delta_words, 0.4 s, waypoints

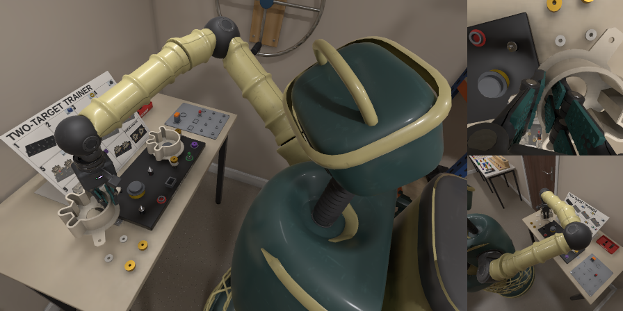R -300 606 406, -1 100 0, -74 0 -67, 12. Base. Camera 737, 7 70 71, 100 -9 0

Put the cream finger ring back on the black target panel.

R right 49 away 96 tipaway 0 close 12 B500500500
